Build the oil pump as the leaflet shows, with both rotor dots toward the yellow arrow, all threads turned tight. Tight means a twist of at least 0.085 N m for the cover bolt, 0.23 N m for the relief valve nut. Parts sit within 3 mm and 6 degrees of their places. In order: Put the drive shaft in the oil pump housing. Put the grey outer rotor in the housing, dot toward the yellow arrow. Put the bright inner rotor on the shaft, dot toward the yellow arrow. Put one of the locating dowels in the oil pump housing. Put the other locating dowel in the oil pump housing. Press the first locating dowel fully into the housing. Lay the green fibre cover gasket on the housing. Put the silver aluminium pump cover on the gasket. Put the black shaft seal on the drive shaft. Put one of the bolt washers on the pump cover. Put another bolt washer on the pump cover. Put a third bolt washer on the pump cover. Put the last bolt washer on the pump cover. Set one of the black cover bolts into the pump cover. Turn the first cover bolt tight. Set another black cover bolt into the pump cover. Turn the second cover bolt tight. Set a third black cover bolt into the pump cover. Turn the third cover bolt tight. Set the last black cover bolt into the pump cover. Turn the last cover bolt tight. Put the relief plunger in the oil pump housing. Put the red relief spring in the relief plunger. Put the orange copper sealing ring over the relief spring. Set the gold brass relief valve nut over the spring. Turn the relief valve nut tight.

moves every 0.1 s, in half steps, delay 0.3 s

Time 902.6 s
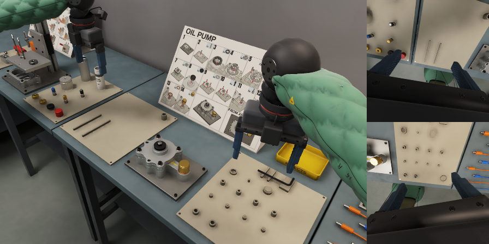C538 R543605355500600501594500467098e577581238 L428607458499600499576500435110e308584446

hold
hold
hold
R499496498
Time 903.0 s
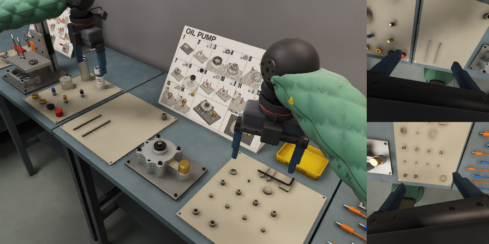C538 R543605355500600501594500467099e577581238 L428607458499600499576500435110e308584446

hold
hold
hold
hold
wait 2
